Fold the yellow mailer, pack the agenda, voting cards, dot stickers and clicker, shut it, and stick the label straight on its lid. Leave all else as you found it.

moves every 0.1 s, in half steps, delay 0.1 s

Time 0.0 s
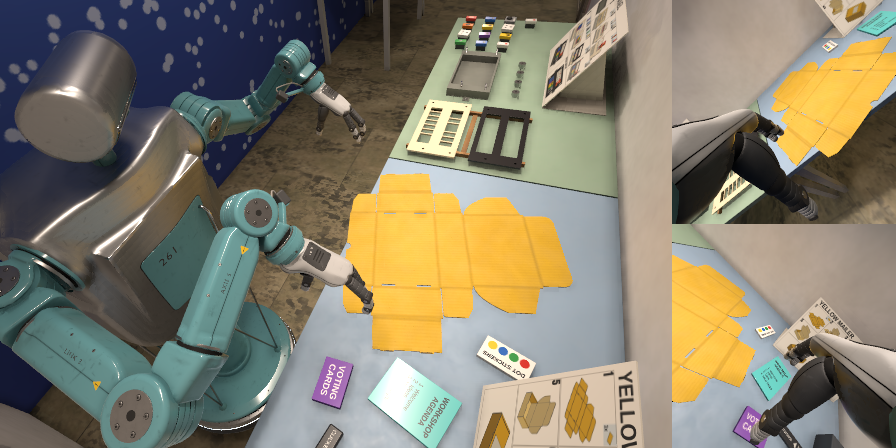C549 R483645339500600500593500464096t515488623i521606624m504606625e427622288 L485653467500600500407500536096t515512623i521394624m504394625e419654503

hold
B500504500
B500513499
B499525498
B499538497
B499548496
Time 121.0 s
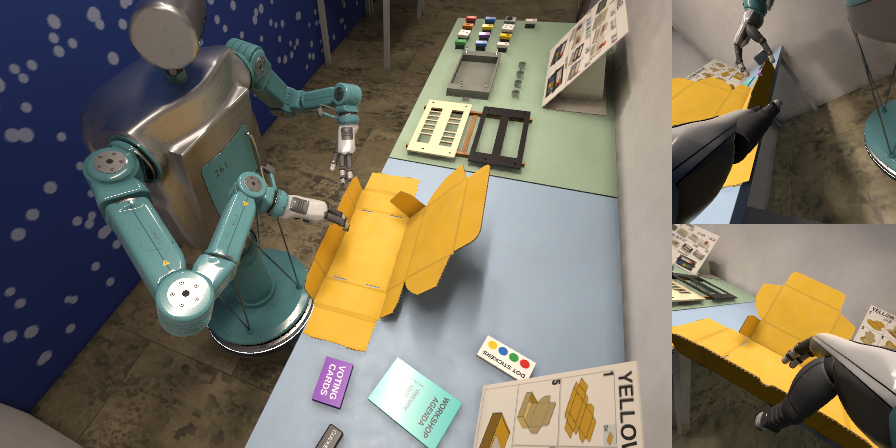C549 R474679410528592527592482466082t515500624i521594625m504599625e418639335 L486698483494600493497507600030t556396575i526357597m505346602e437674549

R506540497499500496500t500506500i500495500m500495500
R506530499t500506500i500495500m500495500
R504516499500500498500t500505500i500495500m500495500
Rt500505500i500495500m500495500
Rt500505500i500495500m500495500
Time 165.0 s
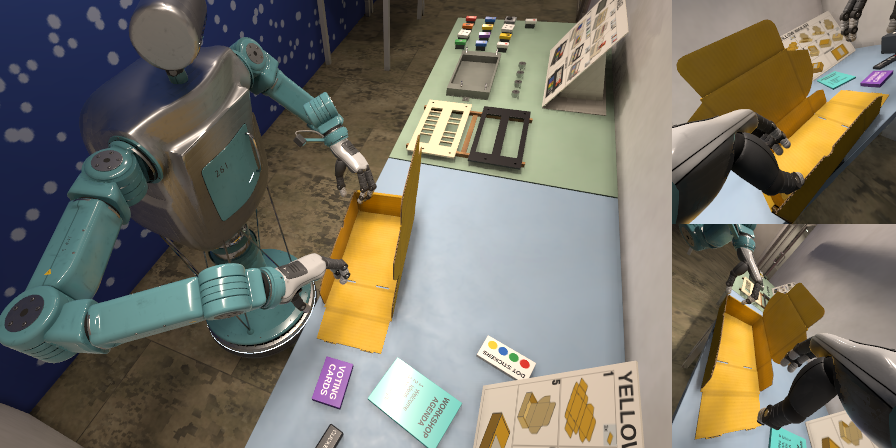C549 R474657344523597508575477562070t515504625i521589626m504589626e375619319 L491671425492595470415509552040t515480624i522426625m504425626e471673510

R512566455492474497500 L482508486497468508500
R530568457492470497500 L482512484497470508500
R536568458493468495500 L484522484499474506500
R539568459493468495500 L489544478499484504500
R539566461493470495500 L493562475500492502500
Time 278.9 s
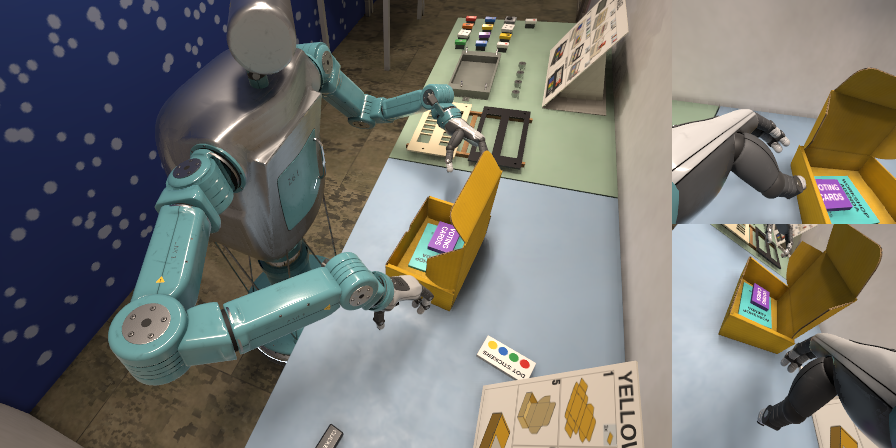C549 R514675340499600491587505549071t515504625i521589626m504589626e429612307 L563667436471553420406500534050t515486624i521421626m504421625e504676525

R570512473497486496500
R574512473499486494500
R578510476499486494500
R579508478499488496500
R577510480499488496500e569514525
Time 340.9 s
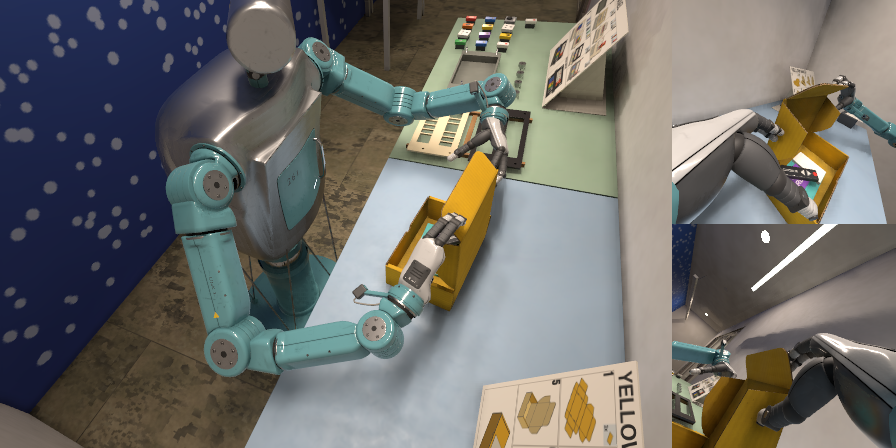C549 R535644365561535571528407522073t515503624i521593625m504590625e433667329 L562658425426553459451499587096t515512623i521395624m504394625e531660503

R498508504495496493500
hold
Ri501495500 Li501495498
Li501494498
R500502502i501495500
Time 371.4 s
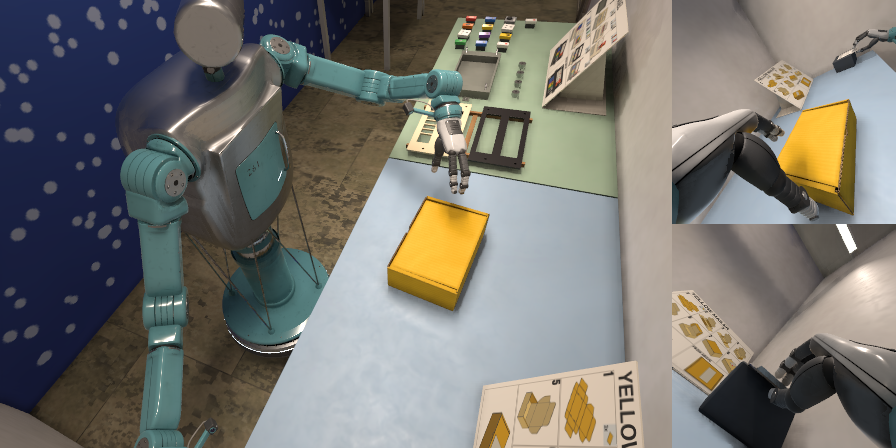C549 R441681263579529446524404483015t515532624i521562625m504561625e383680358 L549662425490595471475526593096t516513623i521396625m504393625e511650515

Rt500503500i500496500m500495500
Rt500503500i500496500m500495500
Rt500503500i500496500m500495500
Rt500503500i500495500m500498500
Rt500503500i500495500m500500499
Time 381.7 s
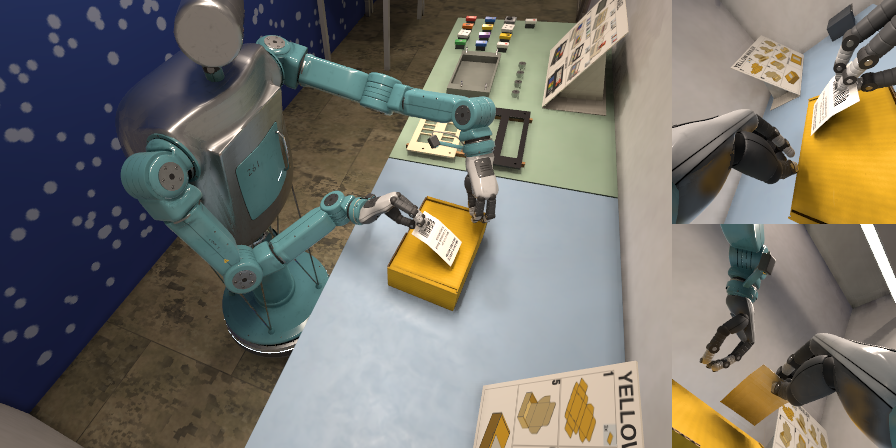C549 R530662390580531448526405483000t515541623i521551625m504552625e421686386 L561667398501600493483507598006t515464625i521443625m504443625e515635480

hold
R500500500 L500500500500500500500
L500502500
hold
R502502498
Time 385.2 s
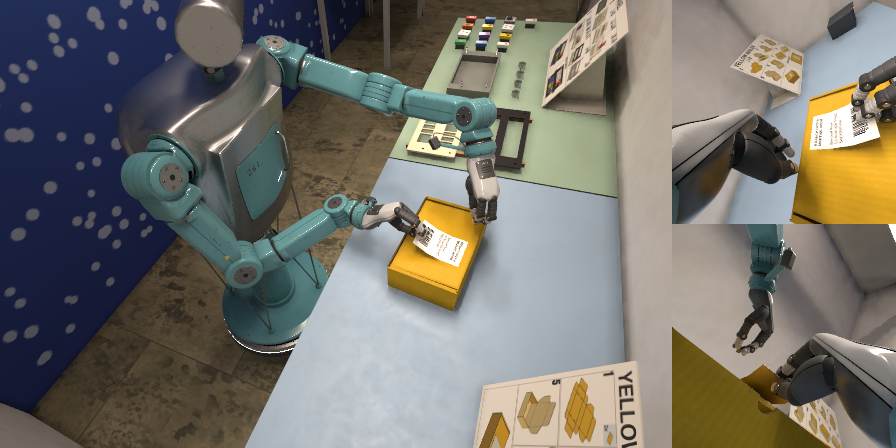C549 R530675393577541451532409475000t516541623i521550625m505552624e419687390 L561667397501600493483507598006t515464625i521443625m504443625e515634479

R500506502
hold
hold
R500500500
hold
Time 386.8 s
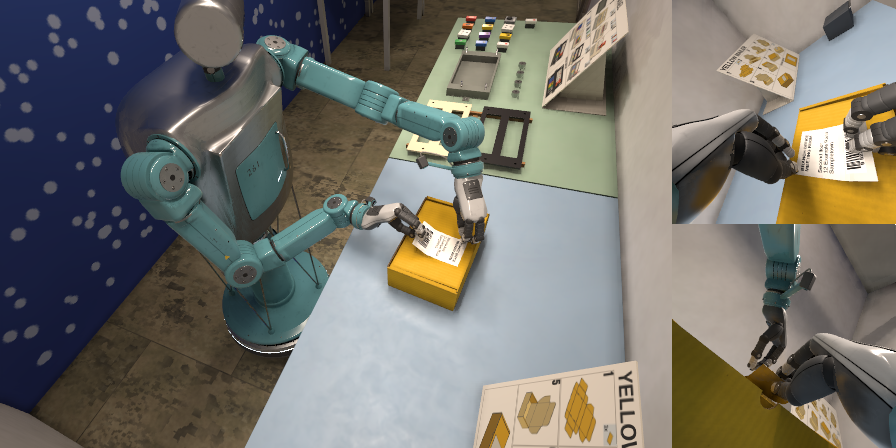C549 R530676393577542452534409475000t515541623i521550625m505552624e419687390 L552673387501600495482505598006t515464625i521443625m504443625e511637472

L482524482
L487520488
L493512495
hold
hold
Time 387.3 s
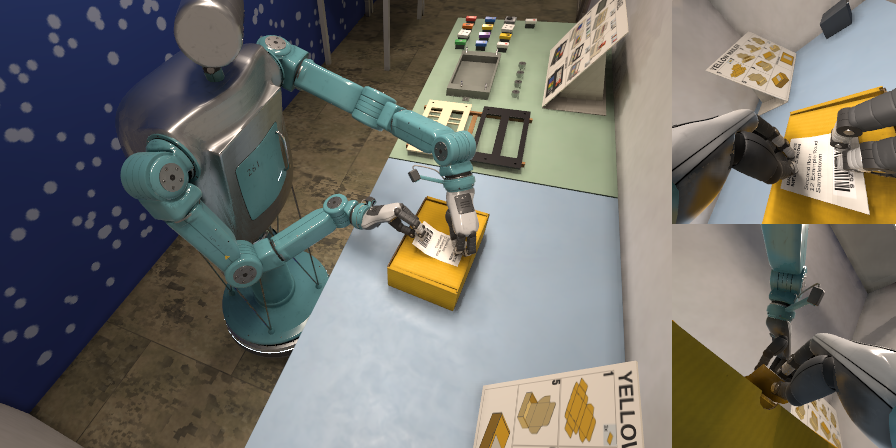C549 R530676393577542452534409475000t515541623i521550625m505552624e419687390 L549677384501600495482505598006t514464625i521443625m504443625e509639471

hold
Lt502499500
hold
L500508500t503499500
hold
Rt503511496
L498508500t503499500
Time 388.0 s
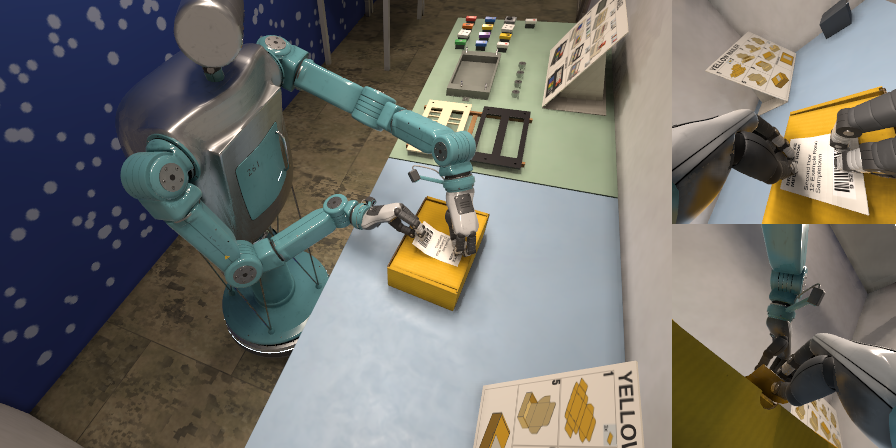C549 R530676393577542452534409475000t515541623i521550625m505552624e419687390 L549677384501600495482505598006t514464625i521443625m504443625e509639471

hold
hold
Lt504499500
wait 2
L498510500
hold
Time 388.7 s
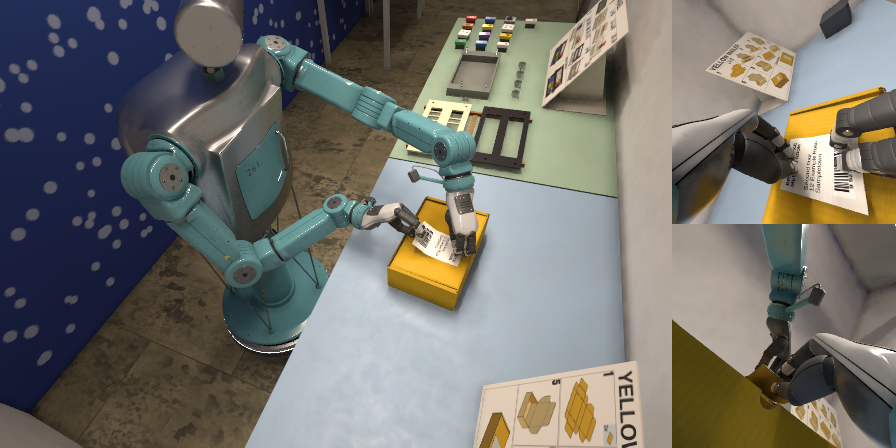C549 R530676393577542452534409475000t516541624i521550625m505552624e419687390 L549677384502600495482505598006t515463624i521443625m504443625e509639471

hold
Rt502507498i499495498m500498499
Rt500501500i500499500m500499500
R500498500t500499500i500501500m500501500
Rt500499500i500502500m500502500
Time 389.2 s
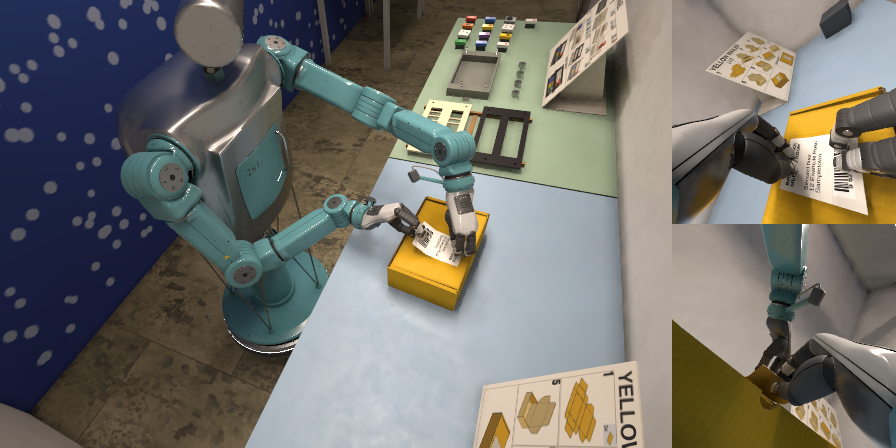C549 R530676393577542452534409475000t515539624i521551626m505553625e419687390 L549677384502600495482505598005t515463624i521443625m504443625e509639471

Rt500498500i500505501m500503500 Lt504500500
Rt500498499i500505500m500503500
Rt501497499i501509501m500504500
Rt501497500i501509501 Lt504501500
Rt501497500i501508501
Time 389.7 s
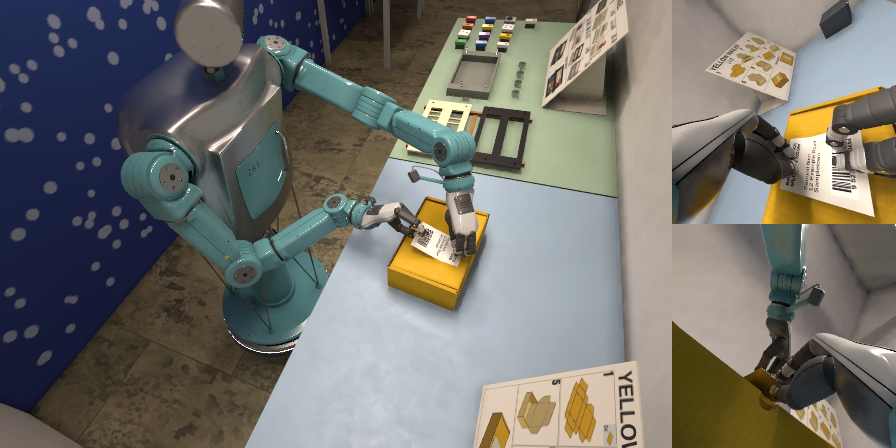C549 R530676393577542452534409475005t515535623i521553626m505557625e419687390 L549677384502600495482505598005t515463624i521443625m504443625e509639471

Ri500505500
Ri500504500 Lt503501500
Ri500504500
Rt501501500i501505500
Ri501505500 Lt503501501
Ri501505500
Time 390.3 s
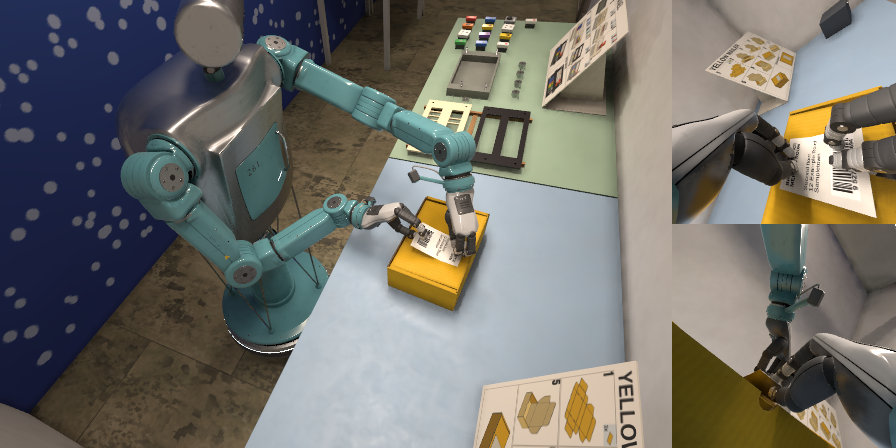C549 R530675393577542452534409475008t516533624i521554627m505558625e419687390 L549677384502600495482505598005t516463624i521443625m504443625e509639471

Rt500501500i500505500 Lt502501501
Ri500505500
Rt500501500i500505500 Lt502502501
R500500500i501505500
R494500503i501504500
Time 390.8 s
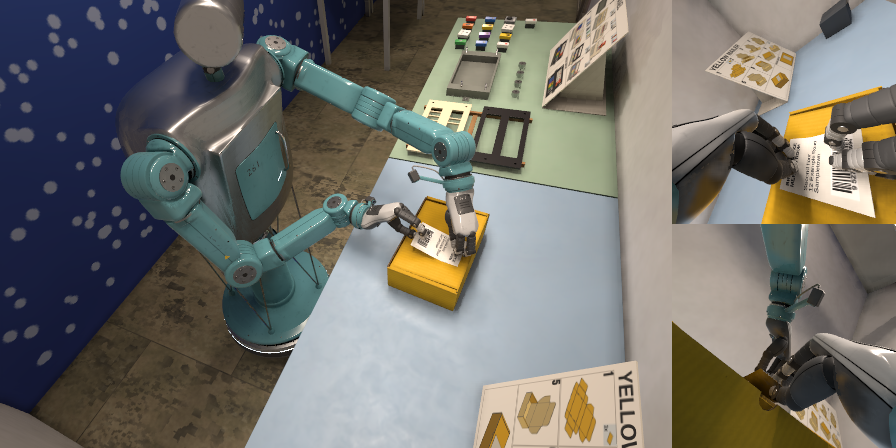C549 R530675393577542452534409475007t516535624i521554627m505558625e419687390 L549677383501600495482505598005t516463624i521443625m504443625e509639471

R489500507i501504500
R487500508i500504500
R487498508t501502500i500505500 Lt499502501
R487498506i500505500
R485498508t500502499i501505500e490502497 Lt496501500
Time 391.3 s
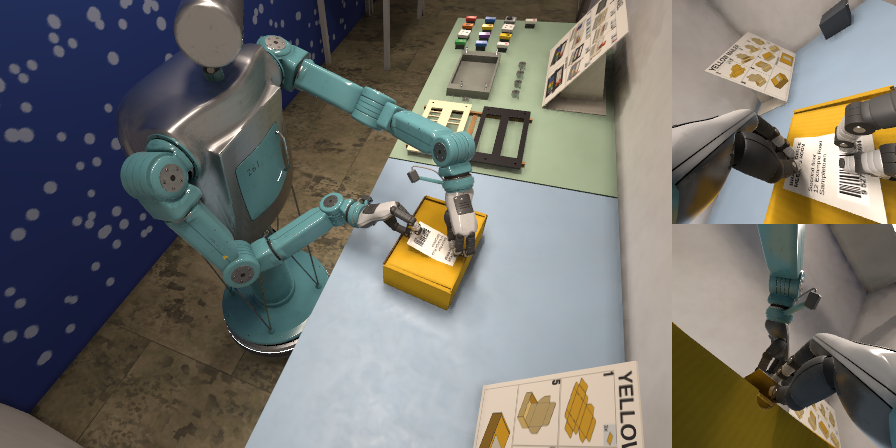C549 R527675395577542452534409475007t516535624i521554627m505558625e417688391 L548677383501600495482505598007t519465625i521443625m504443625e509639471

R481496510i501505500
R478496511i501505500 Lt495500500
R476496511i500505500
R476496511i500505500 Lt497501500
R477496509i500505500 Lt497501500
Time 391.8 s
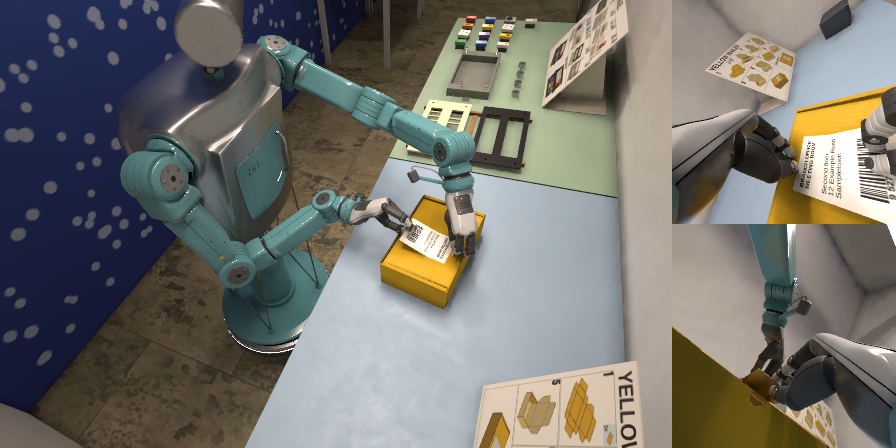C549 R522674397577542452534409475006t516535623i521554627m505558625e414689391 L548677383501600495482505598005t515463625i521443625m504443625e509639471

R481498506t499500500i501505500 Lt498501500
R492498503i501505500
R498500502i501505500
Ri500504500
Ri500504500
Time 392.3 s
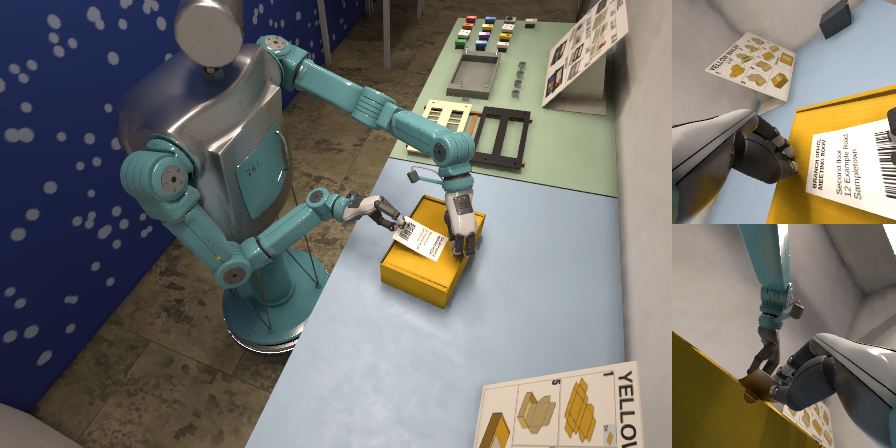C549 R519674399577542452534409475005t515536623i521554627m505558625e411689392 L548678383501600495482505598005t515463624i521443625m504443625e509639471

Rt500499500i500504500
Ri500505500 Lt499502500
R502502500i501505500
Rt500500501i501505500
Ri501505500
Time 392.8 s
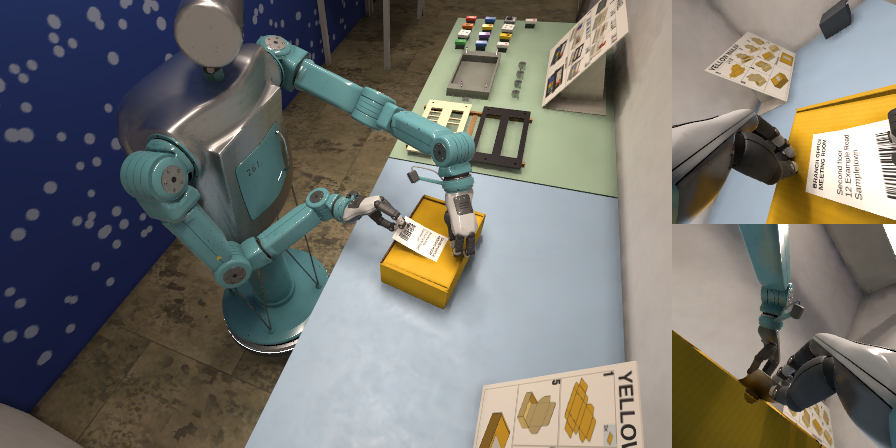C549 R519674399577542452534409475006t515535623i521554627m505558625e411689392 L548678383501600495482505598006t515464624i521443625m504443625e509639471

R502500498i500505500
Ri500505500
Rt501500500i500505500
Ri501505500 Lt499502501
Ri501505500
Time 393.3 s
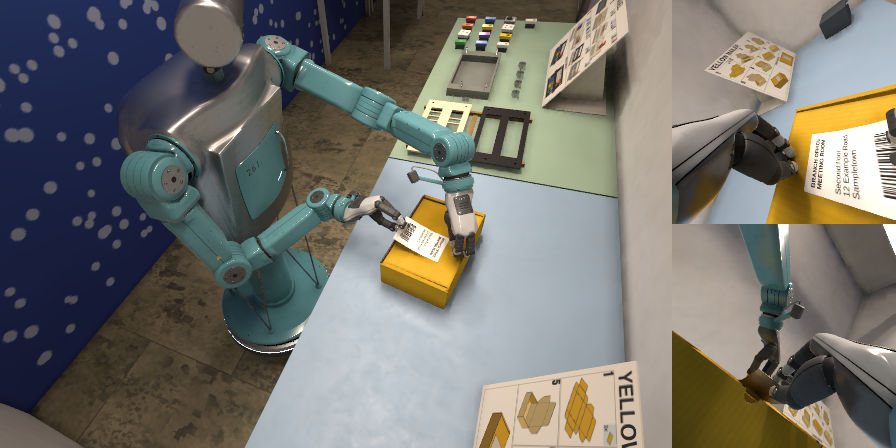C549 R519674399577542452534409475006t516535624i521554627m505558625e411689392 L548678383501600495482505598006t515464624i521443625m504443625e509639471

Rt500500499i501505500
Ri500505500 Lt500502501
Ri500504500
Ri500504500
Rt500499500i501504500
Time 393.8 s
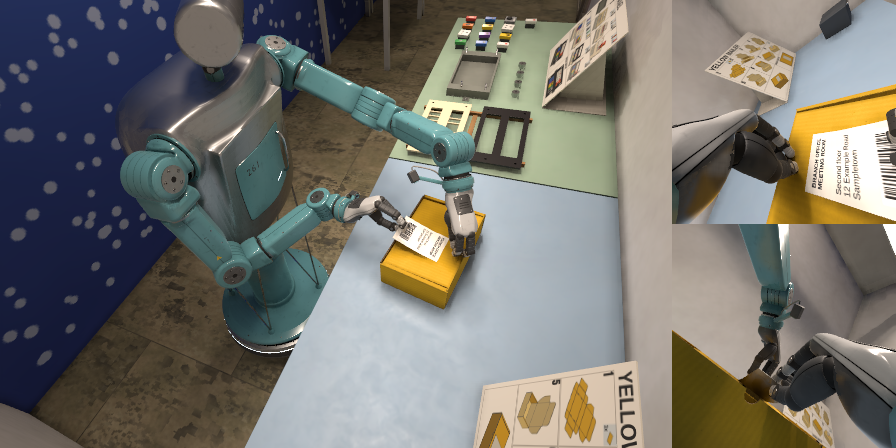C549 R519674399577542452534409475006t516535623i521554627m505558625e411689392 L548677383501600495482505598005t515463625i521443625m504443625e509639471

Ri501505500
R500502500t499502501i500496499m499496501
R500504500t499502501
R502506500t499503501i500497499m500496500
R502504500t500504500m500495499
Rt500501500i500499500m500498500
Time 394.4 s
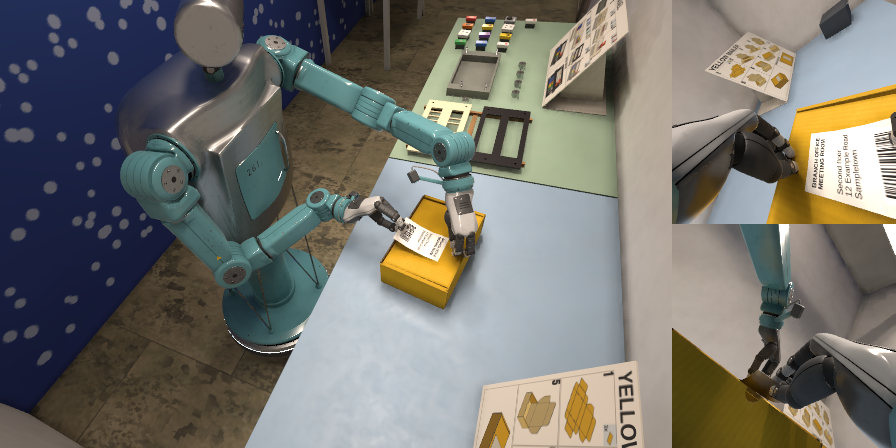C549 R519675399577542452534409475000t515536624i521549625m504554625e411689392 L548677383501600495482505598006t515463625i521443625m504443625e509639471

Rt501507498i500495498m500498499 Lt499503500
Rt501513495i499490496m500497498
Rt502518493i498487494m501495497
hold
Ri499487494m501494497
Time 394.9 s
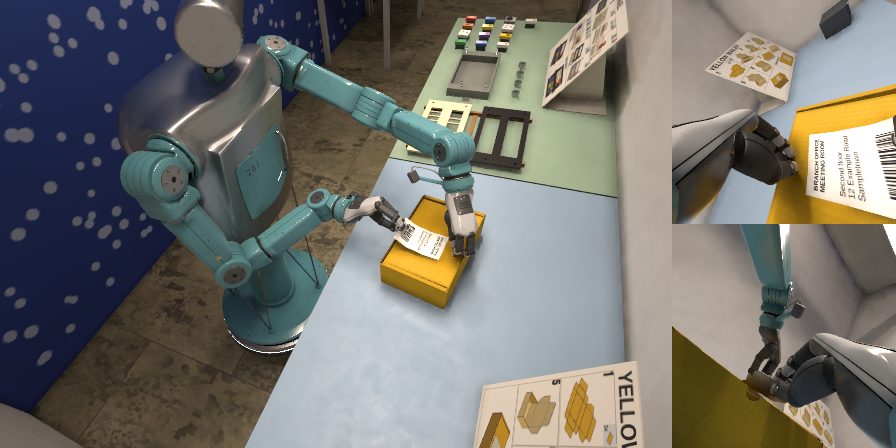C549 R519675399577542452534409475000t514538624i519548625m504552625e411689392 L548678383501600495482505598006t515464624i521443625m504443625e509639471

Rm500495498
Rm500496498
hold
Rt505517494
hold
L504504502
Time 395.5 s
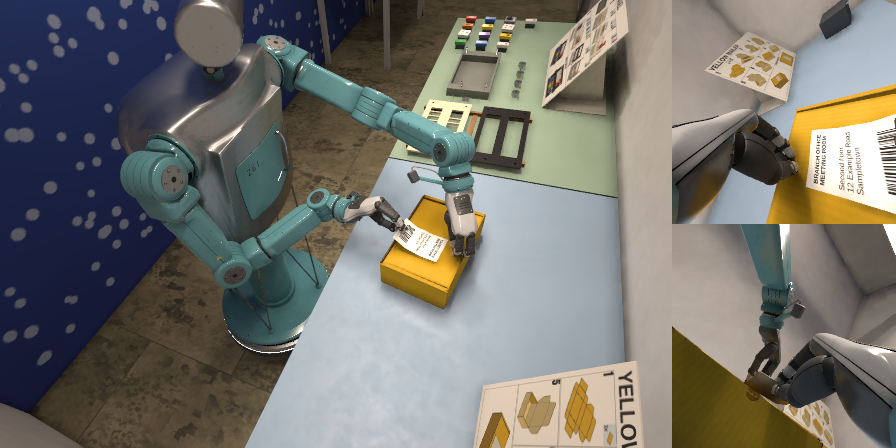C549 R519675399577542452534409475000t513539624i517548625m505551624e411689392 L548678383501600495482505598006t515464624i521443625m504443625e509639471

R502498498502500500500 L504500502
R502496498502500498500 L505494505t499502501
R504492499502500496500 L509488507
R504490499502500496500 L509482507t500499500
R504490497502500496500 L511484509
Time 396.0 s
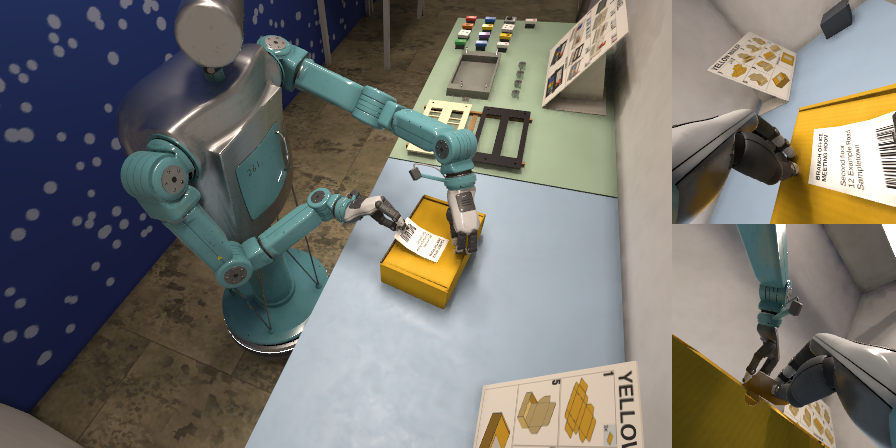C549 R520673399578542452532409473000t513539624i517548625m505551624e412689392 L550675385501600495482505598008t515466625i521443625m504443625e510638471

R504490497503500494500 L513486512
R504490497i502486494 L513488512t500499500
R504490497502500496500 L513488512
R506490497502500496500 L512490514
R506490497501500494500i499488495 L512490514500500502500
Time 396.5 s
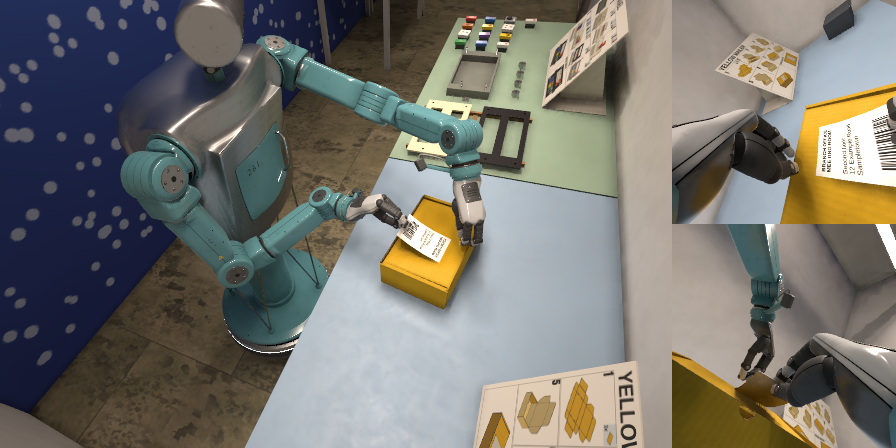C549 R521671398579540453529409471000t515539624i521548625m505551624e413689392 L553672387501600495482505598006t515464625i521443625m504443625e511637472

R504490497501500494500 L510492513499498506500
R502490498 L508494513497496510500
R504490499502500496500 L508496513494492513500
R506490499i501487494m500497499 L507498511494490517500
R506492497501500496500 L505498511496490520500
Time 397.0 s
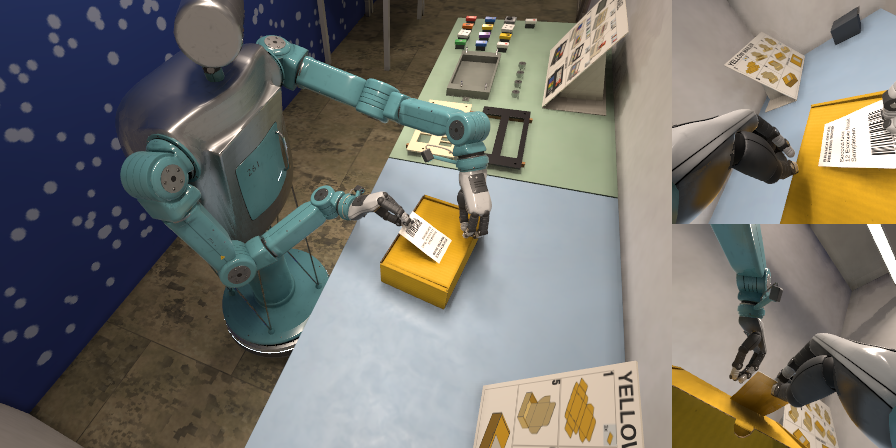C549 R523668397581537454525408470000t514539624i519548625m505551624e415688392 L555670391492599491476506597006t515464625i521443625m504443625e512636474

R504492497501500494500 L503498510493490521500
R504492499i498490496 L503498510493490521500
R504490499501502496500 L503498510493490523500
R506490499501502496500 L503496508493490523500
R506492499501500496500i499488495 L501498508493488521500
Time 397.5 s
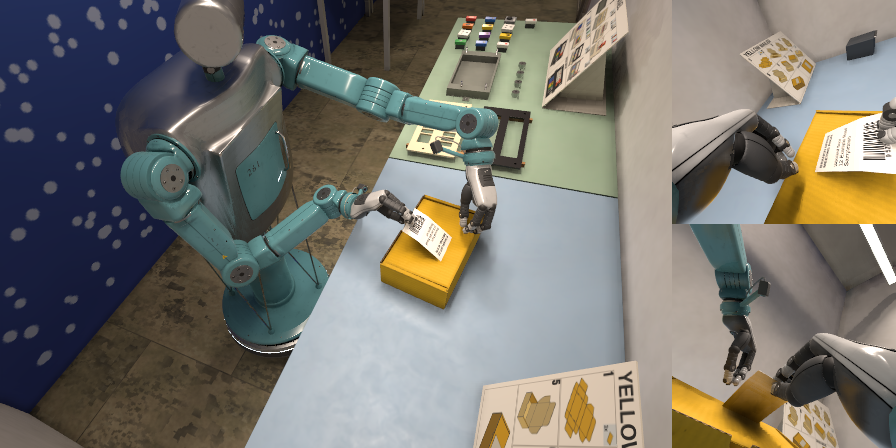C549 R524665396582534453521407469000t515539624i521548625m505552625e416688391 L555670393475596485467506594006t515464625i521443625m504443625e513636475

R506492499501500496500 L501500510493488521500
R506492497 L502500512493490521500
R506492497498500498500i496492496m500495497e511496491 L503498510493490521500
R508494497498500498500t501512496i496497499m500496498 L503500510493488521500
R508494497500500498500i496496498 L503500510493488521500
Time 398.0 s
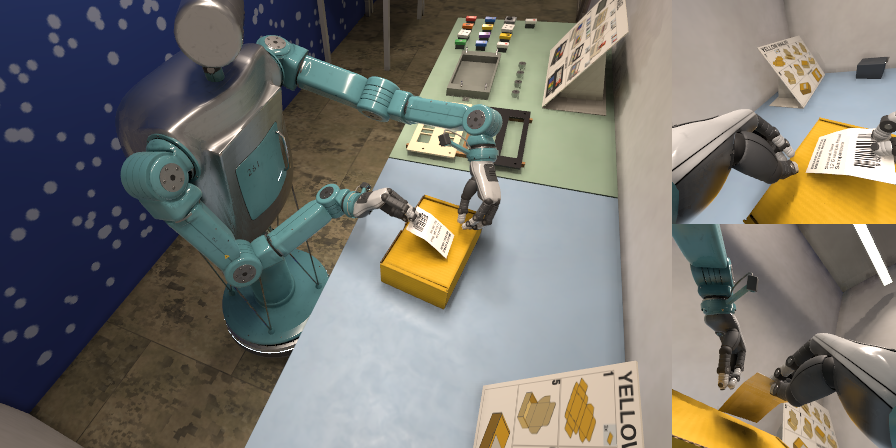C549 R526663396583531453518406470000t515539624i523548625m504552625e419687390 L555669396457587475456504590006t515464625i521443625m504443625e513637477

R508496497t502511496i498492497 L502500512493490523500
R508496497500500498500i498490496 L503500510493490523500
R508496497 L501500508494490519500
R506498499 L501500508494492515500
R504500499 L501500506497494510500
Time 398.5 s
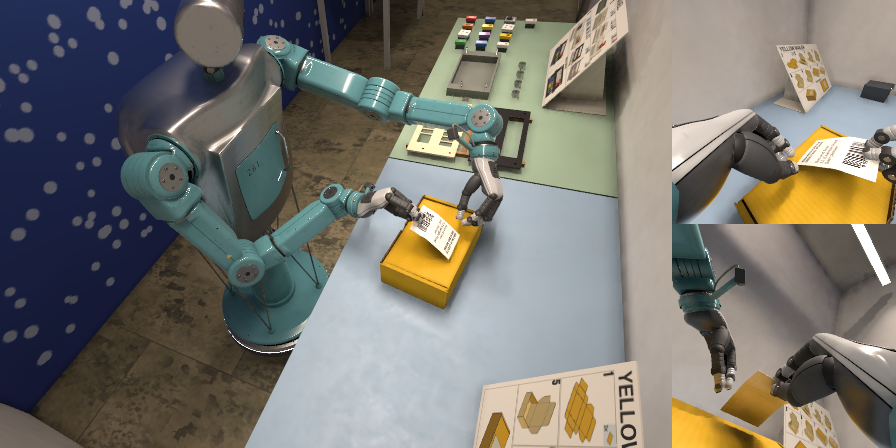C549 R528662395583531453517406470000t515539624i521548625m504552625e421687390 L555668398445576465447500585006t515464625i521443625m504443625e513638478

hold
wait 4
R498500500
hold
hold
hold
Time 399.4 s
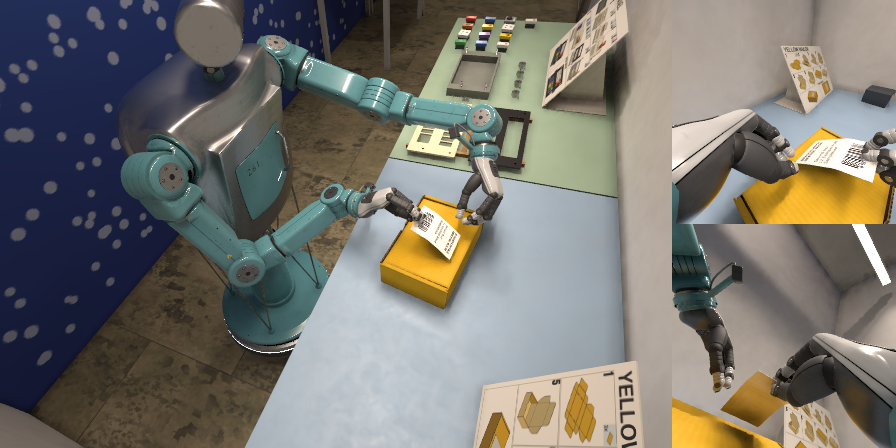C549 R528662395583531453517406470000t515539624i521548625m504552625e421687390 L555668398444575464446500584006t515464625i521443625m504443625e513639479

R500502500
R500504500500502500500
R500506500498504500500
R500506500498504502500
R500506498
R500506498500502500500
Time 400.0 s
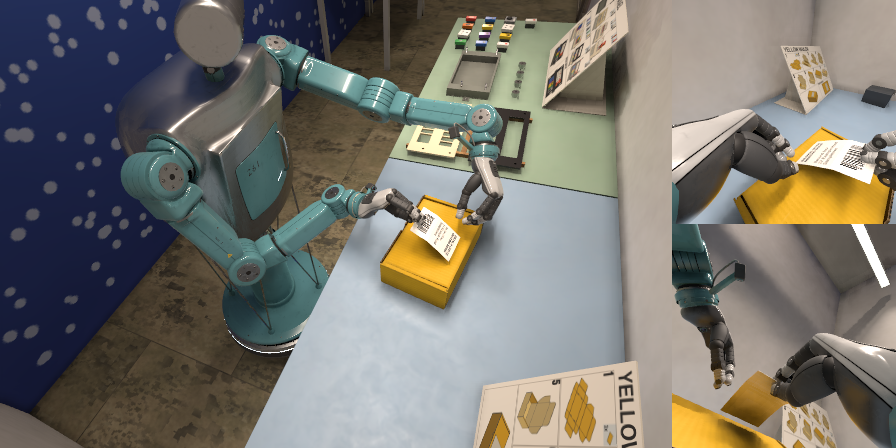C549 R528663395582531451517406470000t515539624i521548625m504552625e421687391 L555668398444575464446500584006t515464625i521443625m504443625e513639479

R502506498500502500500
R502506498
hold
R500504500
R500506500
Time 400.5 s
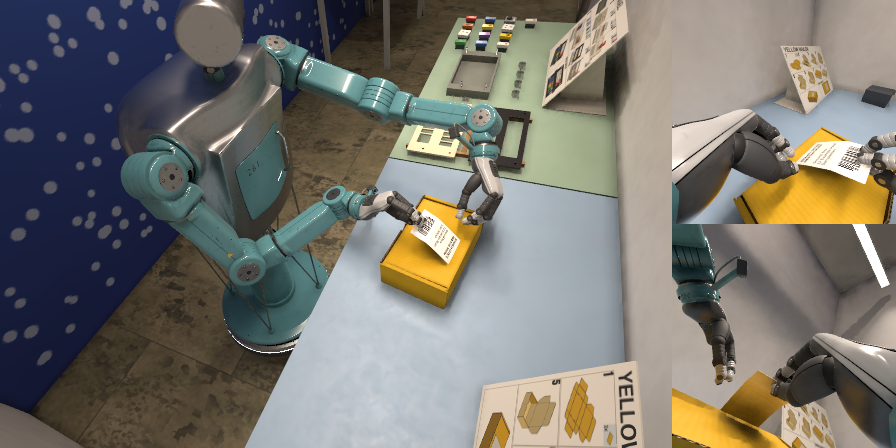C549 R528665394581531450517406470000t515539624i521548625m504552625e421687391 L555668398444575464446500584006t515464625i521443625m504443625e513639479

R500508502
R498508502t504512496i499492497m500498499
R496510501502500502500
R496510503
R496510503502500502500
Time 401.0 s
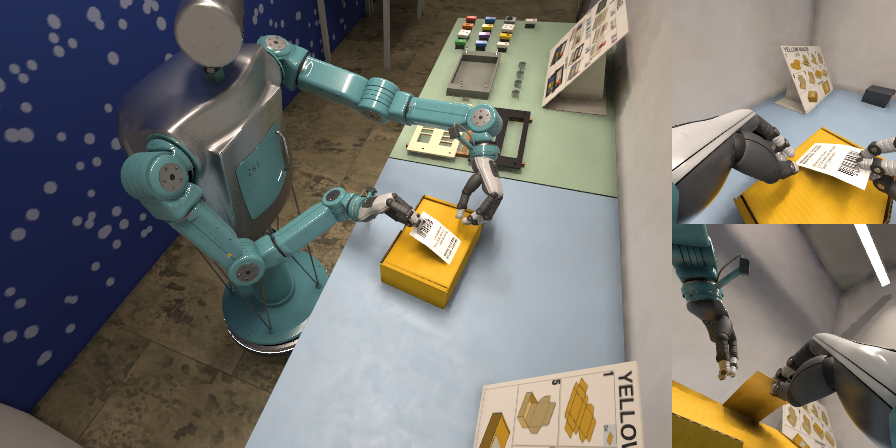C549 R528667395581532450518407469000t515539624i522548625m504552625e420687392 L555668398444575464446500584006t515464625i521443625m504443625e513639479

R495510505501500504500
R493510505 L498500500
R494510503502500502500 L495502495500498500500
R496512503504500502500 L491504493500494500500
R498510502503500504500 L489504491500492500500
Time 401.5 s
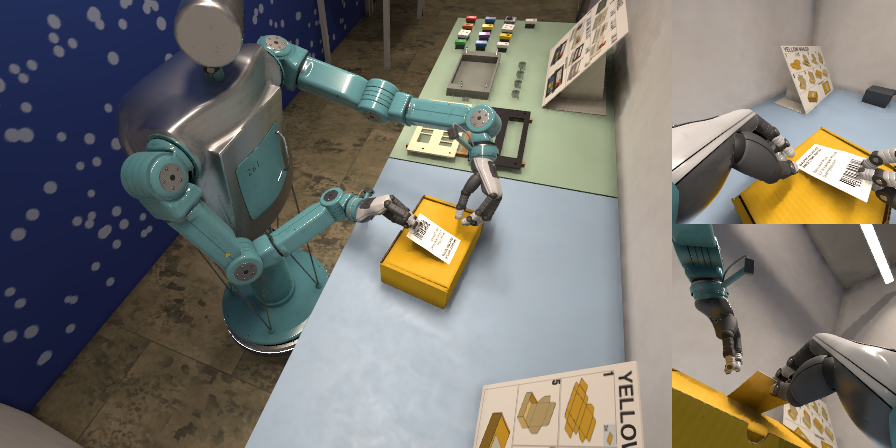C549 R526670396580535451520408468000t515539624i522548625m504552625e419687393 L554669397445575463445500583006t515464625i521443625m504443625e513641480

R498510502 L487502492500492500500
R496510501502500502500 L487504492500492500500
R496510501501500504500 L487504490500492500500
R496508501501500504500 L486506486500494502500
R498506502502500502500 L482506484
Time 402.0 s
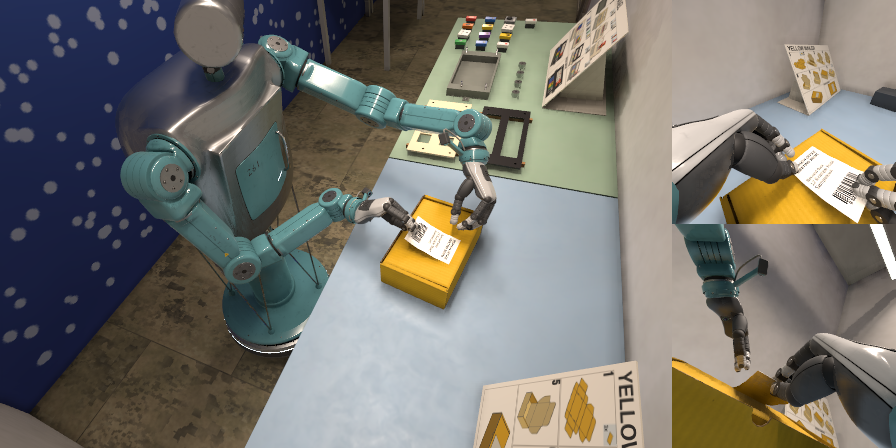C549 R525672396579538452523409466000t515539624i522548625m504552625e417688393 L551670395447575460439500579006t515464625i521443625m504443625e511646483

R500506502502500502500e505500493 L480506481498498500500
R500506502502500502500 L480506479
R498506500502500502500e506498487 L480510479500498500500
R498506500502500502500 L480508479500496500500
R498506500502500502500e505498491 L480508479
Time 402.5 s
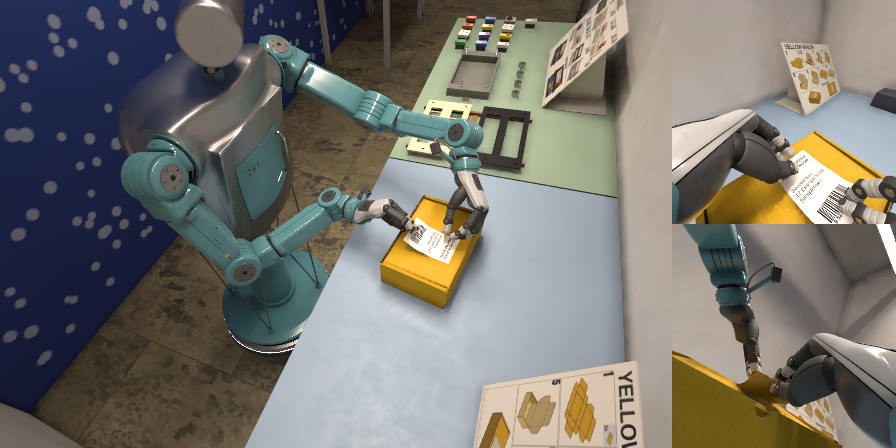C549 R525674397578540452525410465000t515539624i522548625m504552625e418688392 L546672390448574458438500578006t515464625i521443625m504443625e509649482

R498506502501500504500 L482508482500498500500
R500504500 L489506489
hold
hold
hold
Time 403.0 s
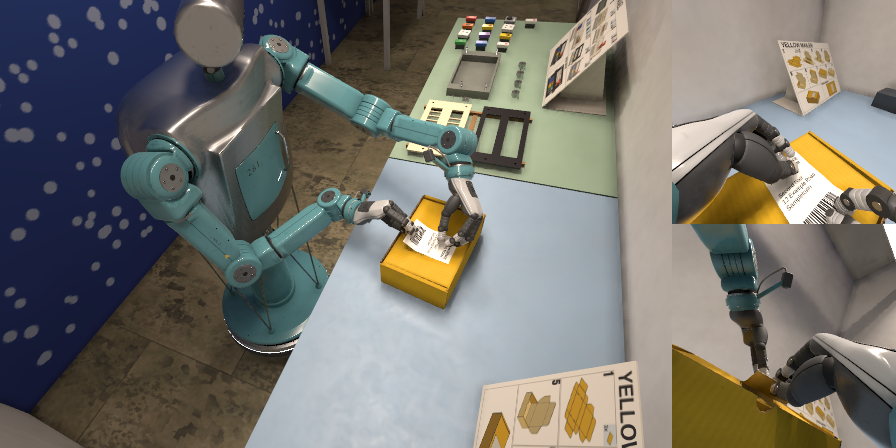C549 R525675397577542453527411464000t515539624i522548625m504552625e418687391 L543673387448574458436500577006t515464625i521443625m504443625e508651481

R500500500500502500500 L498504500
L496506499
R500500498500502500500 L494508497e501500504
R502498498500504500500 L494508497
L496510498
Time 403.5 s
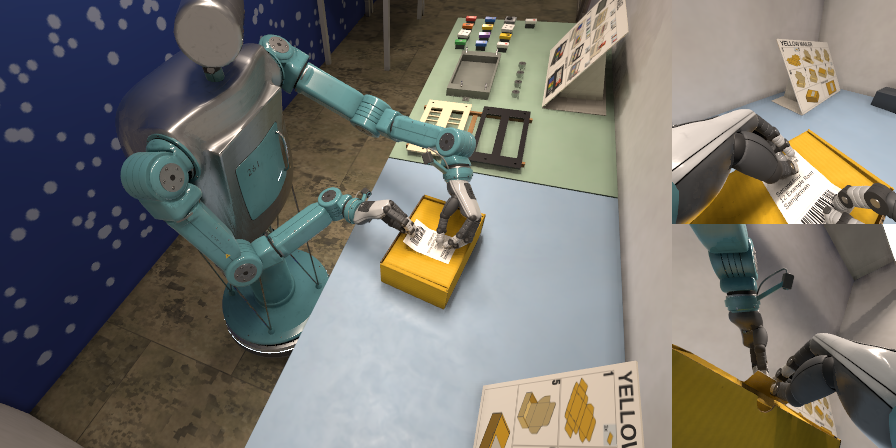C549 R525675397577542452526411464000t516539624i522548625m504552625e418687391 L542674386448575458436500577006t515464625i521443625m504443625e508652482

R500500498 L498510498
hold
L500502498
hold
hold
hold
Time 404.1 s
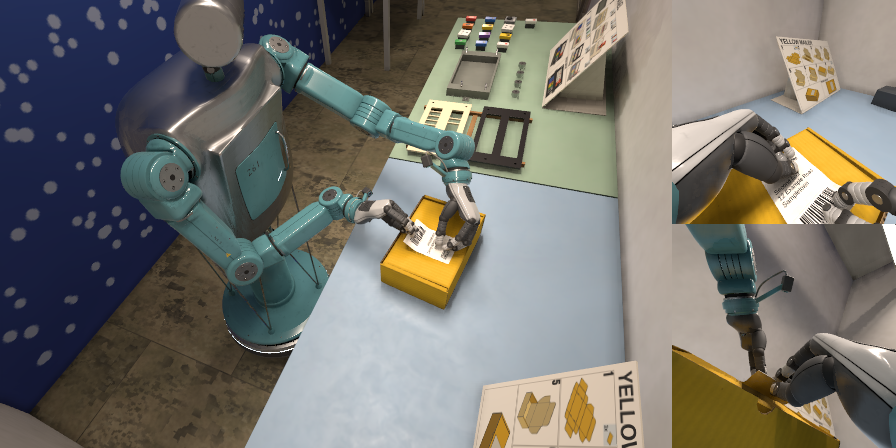C549 R525675396576542451526411463000t516539624i522548625m504552625e419687392 L542676386448574458436500577006t515464625i521443625m504443625e508652481

L500502502
hold
L502504502
hold
L500504500
L500504500
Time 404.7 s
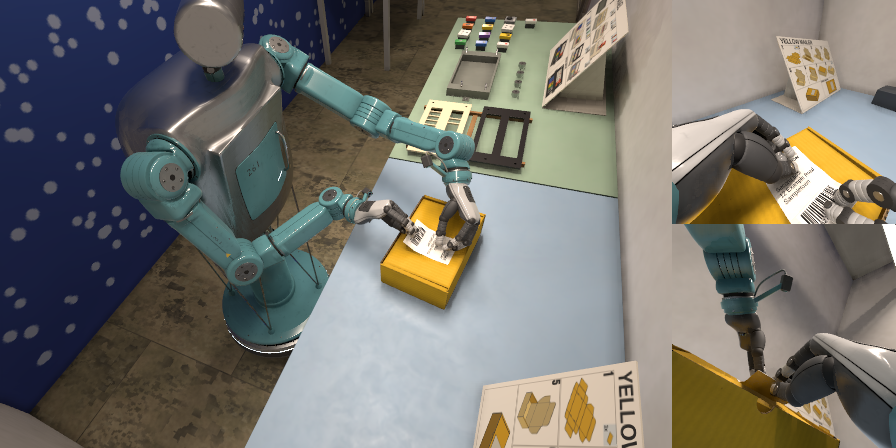C549 R525675396576542451526411463000t516539624i522548625m504552625e419687392 L542676386448574458436500577006t515464625i521443625m504443625e508652482

L500500500m500499500
hold
hold
hold
hold
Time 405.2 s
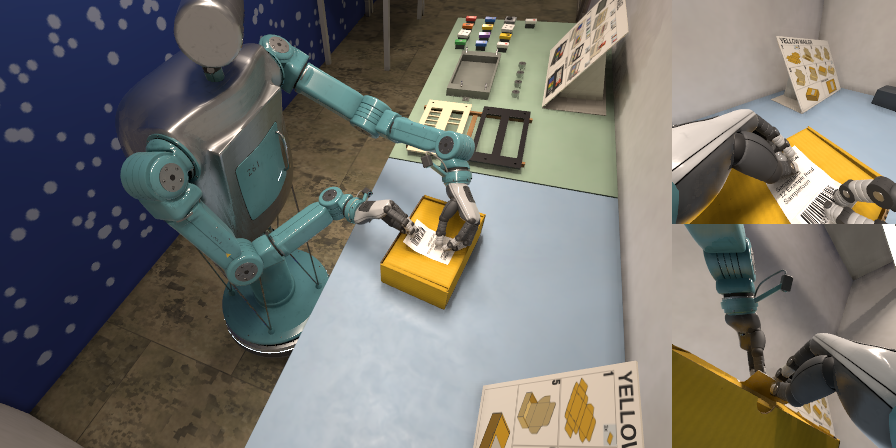C549 R525675396576542451526411463000t516539624i522548625m504552625e419687392 L542676386448574458436500577006t515464625i521443625m504443625e508652482

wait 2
L500502500
hold
L500504500
Lm500499501
hold
L500504502
hold
Lm500498501
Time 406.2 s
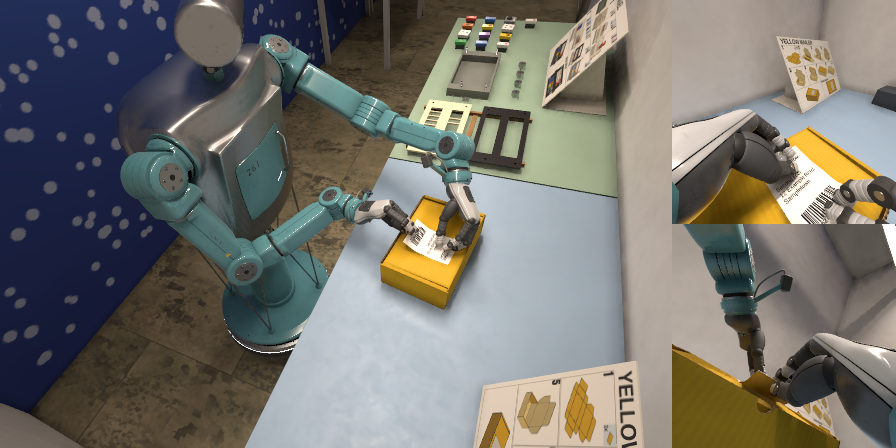C549 R525675396576542451526411463000t516539624i522548625m504552625e419687392 L542676386449574457436500577006t515464625i521443625m504443625e507652482

L500506500
hold
Rt500501500i500504501m500505500
Rt499500500i499504501
Rt500501500i499504501m501505500
Rt500501500i499504502m500505500
